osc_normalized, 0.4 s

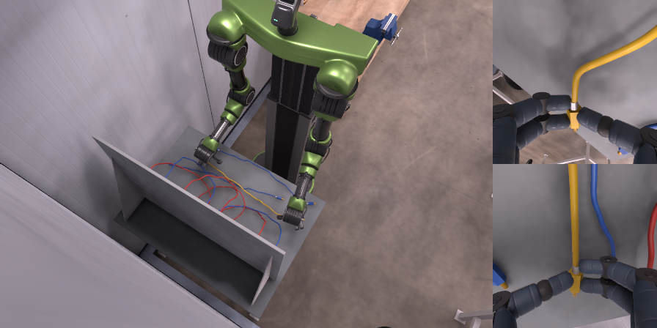R 298 -283 879, 12 -25 -96, 99 -1 13, 5, tips 0 -10 126, 12 12 130, -12 12 130. L 328 303 879, -3 30 -95, -75 -64 -17, 5, tips 0 11 125, 12 -12 130, -12 -11 130. Base. Camera 880 404 2692, -34 -25 -91, -53 85 -3

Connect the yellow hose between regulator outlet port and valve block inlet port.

[-0.131, 0.156, 0.323, 0.021, -0.229, 0.247, 1.00, 0.000, 0.000, 0.000, 0.000, 0.000, 0.000, 0.000, 0.000, 0.000, -0.062, -0.040, 0.185, 0.092, -0.162, -0.322, 1.00, 0.000, 0.000, 0.000, 0.000, 0.000, 0.000, 0.000, 0.000, 0.000, 0.000, 0.000, 0.000]
